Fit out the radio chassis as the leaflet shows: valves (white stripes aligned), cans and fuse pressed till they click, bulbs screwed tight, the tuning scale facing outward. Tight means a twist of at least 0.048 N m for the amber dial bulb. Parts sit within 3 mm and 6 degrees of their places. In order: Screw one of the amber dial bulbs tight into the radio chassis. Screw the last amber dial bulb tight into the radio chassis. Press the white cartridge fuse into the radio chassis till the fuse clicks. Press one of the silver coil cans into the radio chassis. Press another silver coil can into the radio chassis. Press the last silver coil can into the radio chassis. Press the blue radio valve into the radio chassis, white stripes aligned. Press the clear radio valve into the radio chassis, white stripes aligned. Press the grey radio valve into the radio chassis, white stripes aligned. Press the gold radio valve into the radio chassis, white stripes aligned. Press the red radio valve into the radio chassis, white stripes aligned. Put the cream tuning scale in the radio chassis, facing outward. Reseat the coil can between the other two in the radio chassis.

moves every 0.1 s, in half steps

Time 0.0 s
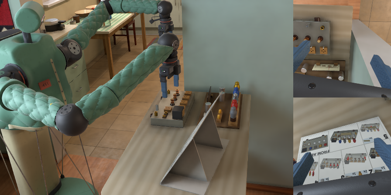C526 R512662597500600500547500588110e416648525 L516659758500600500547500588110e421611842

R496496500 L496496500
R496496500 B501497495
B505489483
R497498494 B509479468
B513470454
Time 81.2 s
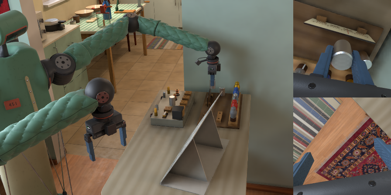C526 R453662490500600500579500561110e336648462 L575711719501600501520499598033e460619762

L373482521498466502500
L372484523498464502500
L372486523498464502500
L375488521498468502500
L383494518500474502500
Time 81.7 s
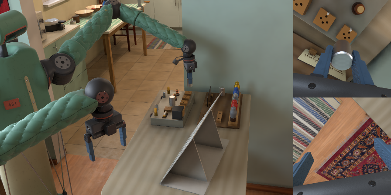C526 R453662490500600500579500561110e336648462 L542708724501600500489501599033e436600771

L397502518500478502500
L430512512500486502500e471488508
L463518506
L486514502
L494504501
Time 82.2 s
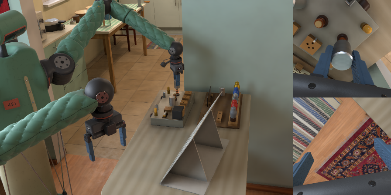C526 R453662489500600500579500561110e337648462 L527711726500600500479500598033e426595774

hold
hold
L496502500
L498510500498500500500
L498520500
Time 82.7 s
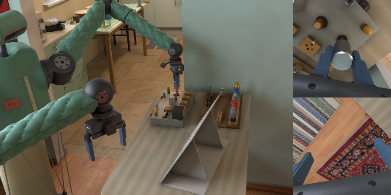C526 R453661489500600500579500561110e337648462 L527713726500600499479501598033e426595774

L498526502
L498530500
L498528500
L496526501
L496522501
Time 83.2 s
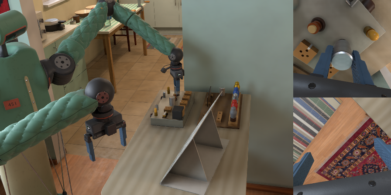C526 R453662489500600500579500561110e337648462 L527721727500600499479501598033e429598773

L498520500
L498516500
L498508500
L496506500
hold
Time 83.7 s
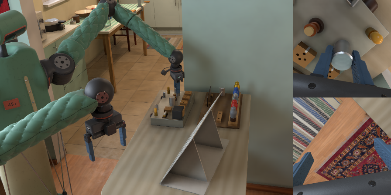C526 R453662489500600500579500561110e337648462 L527724726500600499479501598033e431599773

hold
L496498500
L496494500
L496492500
hold
hold
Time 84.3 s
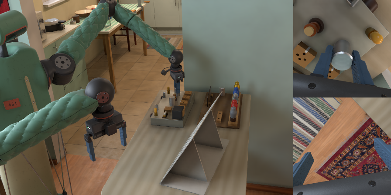C526 R453662490500600500579500561110e337648462 L527724726500600499479501598033e431599773

L496492500500500500514
L496492500500498500511
hold
hold
L498488502
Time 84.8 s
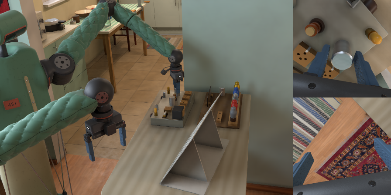C526 R453661489500600500579500561110e336648462 L526723726500600499478501598044e430598773

L500474502
L506456503
L520438502500496500500
L546440506500490500500
L577458510500486498500
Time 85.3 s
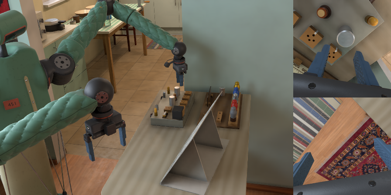C526 R453661489500600500579500561110e337648462 L534711727500600499474501596044e429596773

L603482511500480500504e577544479
L621500513500474500500e596558472
L627510514502470500503e603562462
L629512516502468498500e604566456
L625512513502468498500
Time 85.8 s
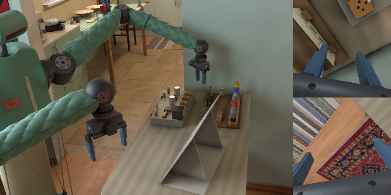C526 R454662490500600500579500561110e337648462 L567713731499600499450500587050e450609766

L623510515502468498500
L617516514502472498500
L613522514502478496500
L589528511502484496500
L553528509
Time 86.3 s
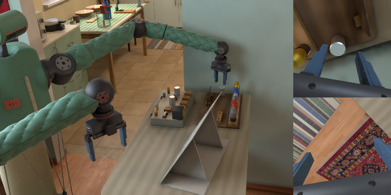C526 R453662490500600500579500561110e336648462 L595719734500600500434500575050e472628753

L520518504500496498500
L502504502
hold
hold
hold
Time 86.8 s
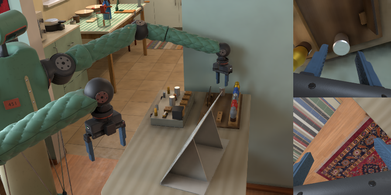C526 R453661489500600500579500561110e336648462 L596721734500600500433500574050e474631751

hold
hold
L498496502
L498496502
hold
L498496500
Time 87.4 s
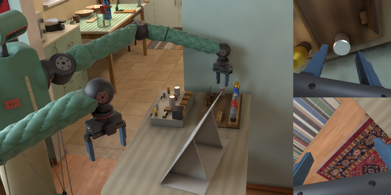C526 R453662489500600500579500561110e336648462 L596722735500600500433500574050e474631751

hold
L498498500
L498506500
L498516500
L498532500
L498540500
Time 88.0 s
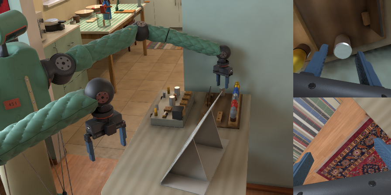C526 R453662489500600500579500561110e336648462 L597726734500600500433500574050e475632750

L496536501
L496524501500502500473
L496510500
L496502500
hold
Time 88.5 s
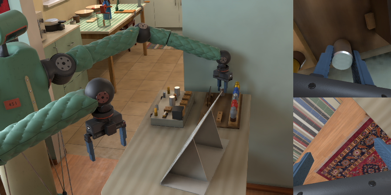C526 R453662489500600500579500561110e336648462 L596733734500600500434500575033e477634749

hold
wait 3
L498494500
L498484500
L498468502
L498444502
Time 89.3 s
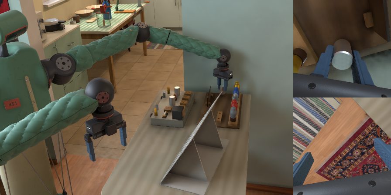C526 R453662490500600500579500561110e336648462 L596729735500600500434500575033e476634750

L496428500
L496434500
L498454502
L498480500
L498492500
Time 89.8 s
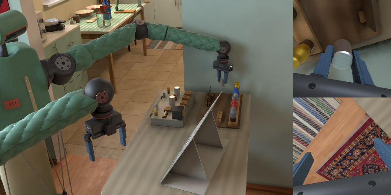C526 R453662489500600500579500561110e336648462 L596718734500600500434500575033e474630751

hold
hold
hold
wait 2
L496494500
hold
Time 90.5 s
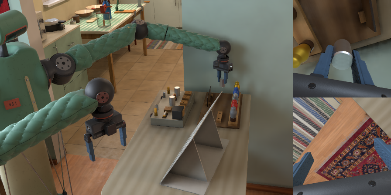C526 R453662490500600500579500561110e336648462 L596718734500600500434500575033e474630752

hold
hold
L490484497
L479472493
L447466485500502498500
L418468478500504500500
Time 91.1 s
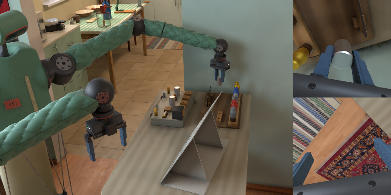C526 R453662490500600500579500561110e336648462 L589713732501600500434500575033e470625755

L393472471500506500500e445450538
L381480465500508500500e441448535
L377486465498508502500e440448531
L375488465498508502500e442448525
L376488463500508502500e443456523
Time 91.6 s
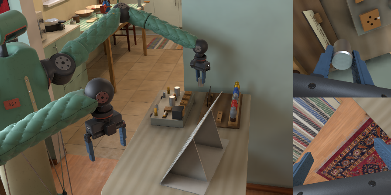C526 R453662489500600500579500561110e336648462 L559709723501600501440500580033e450607765

L374486462500510502500
L373486464500510502500
L375488465498508502500
L385496466498506502500
L403506472500506502500
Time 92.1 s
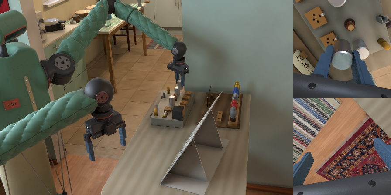C526 R453661489500600500579500561110e337648462 L529708713501600501445500584033e432594770

L436514482
L465518492
L484514496
hold
hold
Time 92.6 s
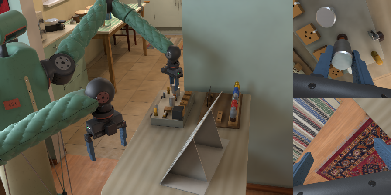C526 R453662490500600500579500561110e337648462 L522712711500600501446499584033e429592770

hold
L498502502
L498510502498500500500
L498520502
L498526502
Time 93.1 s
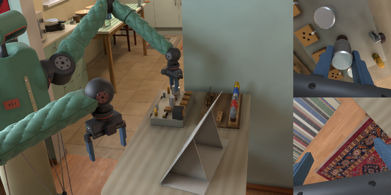C526 R453662490500600500579500561110e337648462 L522715712500600500446500584033e430593770

L498530502
L496530500
L496526498
L496522500
L498520502e522520499
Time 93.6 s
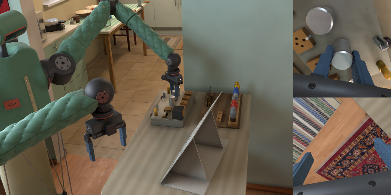C526 R453662489500600500579500561110e337648462 L522723712500600500446500584033e434595770

L498516502e520518498
L498508500e518516498
hold
hold
L496498500
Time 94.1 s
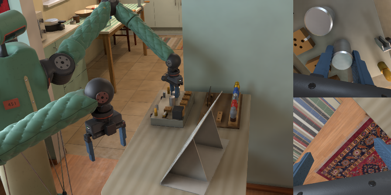C526 R453662489500600500579500561110e337648462 L522724712500600500446500584033e435597770

L496494500
L496492500
hold
hold
L496492500500500500514
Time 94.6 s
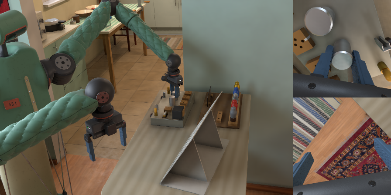C526 R453661490500600500579500561110e336648462 L522724711500600500446500584033e435596770

L498492502500500500511
hold
L498498500
L498490500
L498474500
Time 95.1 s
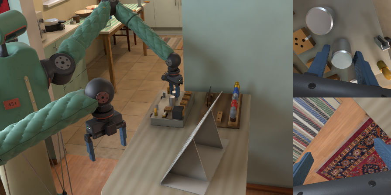C526 R453662490500600500579500561110e337648462 L522723711500600500446500584044e434596770

L502450502
L512422503
L531416508500502500500
L555428513
L582452518500504500505
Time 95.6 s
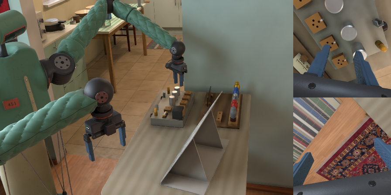C526 R453661489500600500579500561110e337648462 L531705713500600500447500585044e431593770

L606474523500506500500
L616492522500506500500
L625498519500506498500
L622500509500506498500e593572467
L623498501502506498500e600580460
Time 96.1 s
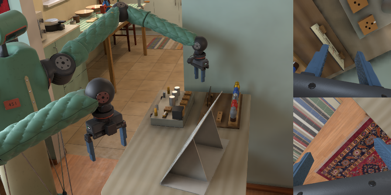C526 R453662490500600500579500561110e337648462 L563704718499600499452500588049e449606765

L624498489502506498500
L625500479500506498504
L621502470500506498500
L618500462502506496500
L614504460502504496500
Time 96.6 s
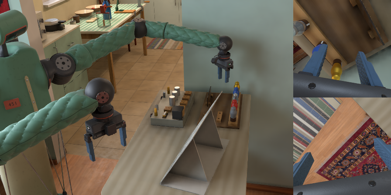C526 R453662489500600500579500561110e336648462 L596704711500600500457500590053e473627752

L601512462500502498500
L576520471500502498500
L542524483502502498503
L517516494
L502504498
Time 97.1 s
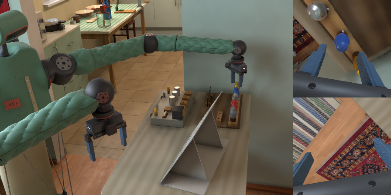C526 R453662490500600500579500561110e336647462 L610710706499600500458500591056e486647738

L496496500500500498494
L496496501500500498500
L498496502
hold
hold
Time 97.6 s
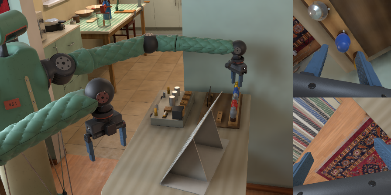C526 R453662489500600500579500561110e336647462 L611710706500600500458500591050e487647737

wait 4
L496498501
hold
hold
L496494501
hold
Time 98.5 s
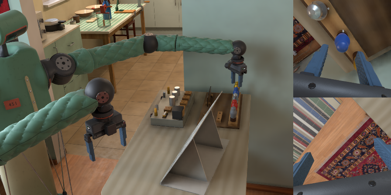C526 R453662490500600500579500561110e336647462 L610710706500600500458500591050e487647738

L496498501
L496512501
L496530501
L496548500
L496558500
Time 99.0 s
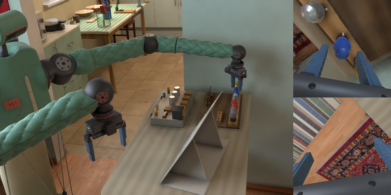C526 R453662489500600500579500561110e336647462 L610718706500600500458500591050e487648737

L496552501
L496538503500500500474
L496518501
L496506500
hold
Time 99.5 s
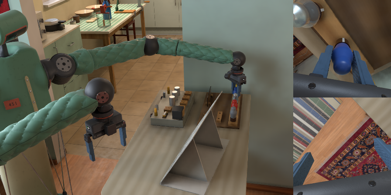C526 R453661489500600500579500561110e336647462 L610726706500600500458500591034e488650736

hold
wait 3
L496494500
L496484500
L496468501
L496442501
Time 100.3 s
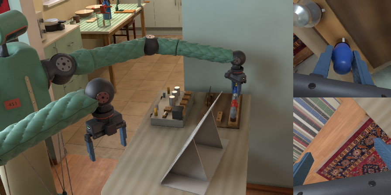C526 R453662490500600500579500561110e336647462 L610723706500600500458500591034e487649737

L496428501
L496436501
L496456501
L498476500
hold
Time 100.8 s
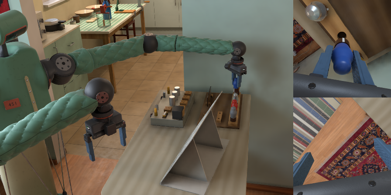C526 R453661489500600500579500561110e336647462 L610711706500600500458500591034e487647738

hold
hold
L480492498500502498500
L461492491500506498500
L428488481500514500500
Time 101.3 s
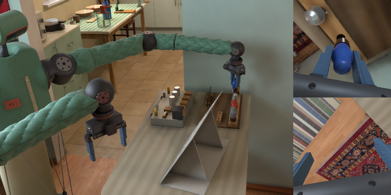C526 R453662490500600500579500561110e336647462 L607711705501600501460500592034e484643741

L401488472498522500500e462442544
L381488465498530500500
L372488462498538502500
L370488460500542502500
L372488460498542502500
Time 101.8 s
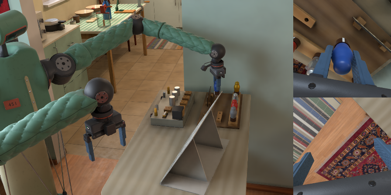C526 R453661489500600500579500561110e336648462 L578709696501600501488499599034e468621755

L372490460498544502500
L372488462500544502500
L372488462500542502500
L374490462500538502500
L380498463498532502500
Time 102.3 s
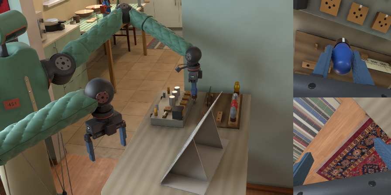C526 R453662490500600500579500561110e336648462 L548707687501600500522500598034e453606763

L397506469498524502500e478492511
L428514477500516502500
L461518487
L485512494500502500500
hold
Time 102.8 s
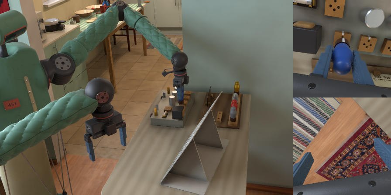C526 R453662490500600500579500561110e337648462 L529711680500600500537500593034e449604765

hold
hold
hold
hold
L500498500
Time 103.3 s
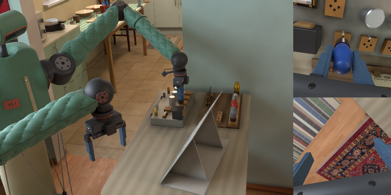C526 R453662489500600500579500561110e337648462 L529711680500600500537500593034e448604765

hold
hold
hold
L496502500
L496508500500500502500
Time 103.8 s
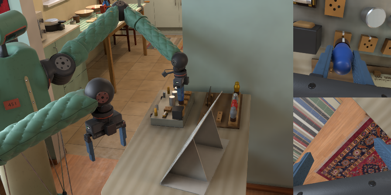C526 R453662490500600500579500561110e337648462 L529712680500600500537500593034e449604765

L498514500
L498514502
L498514502
L498512502
L498512500
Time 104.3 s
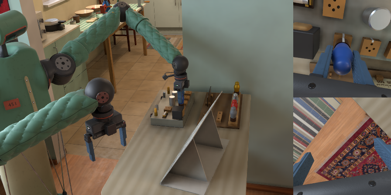C526 R453662490500600500579500561110e337648462 L529717680499600500537500593034e451605764

L498510500
L498506500
hold
hold
L498500500
